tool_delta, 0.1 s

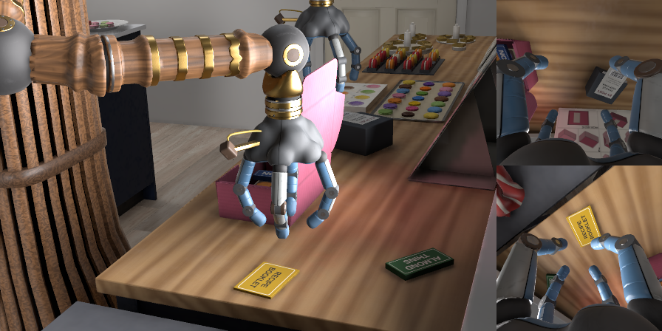R 40 492 1099, -1 100 1, 19 0 98, 68, tips 0 -44 179, 44 0 179, 0 44 179, -44 0 178. L 165 405 1735, 0 100 0, -37 0 93, 152, tips 0 86 179, 87 0 178, 0 -86 179, -86 0 179. Base. Camera 1411, -2 34 94, 100 5 0

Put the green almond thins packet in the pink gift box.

R465508503500499503499t500500500i500500500m500500500r500500500 L500500500500500500501i500500500m499499500r500500500 B500500500
